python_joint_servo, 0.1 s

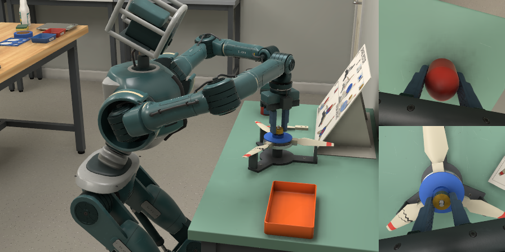R joints 113 12 -96 81 -68 93 -58, 462 -6 102, 0 0 -100, 80 60 0, 28. L joints 130 79 -124 113 -81 92 -148, 381 389 20, 1 0 -100, -1 100 0, 49. Torso joints 258. Base. Camera 613 -1713 791, -23 90 -37, 97 24 -1
right.servo_j([1.965, 0.217, -1.669, 1.420, -1.190, 1.623, -1.017])
right.gripper.move(0.028)
left.servo_j([2.270, 1.381, -2.163, 1.967, -1.419, 1.605, -2.582])
left.gripper.move(0.049)
torso.move(0.258)
base.move(0.000, 0.000, 0.000)

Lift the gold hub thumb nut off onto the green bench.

right.servo_j([1.939, 0.211, -1.630, 1.406, -1.213, 1.652, -1.536])
right.gripper.move(0.000)
left.servo_j([2.264, 1.384, -2.168, 1.967, -1.420, 1.596, -2.584])
left.gripper.move(0.040)
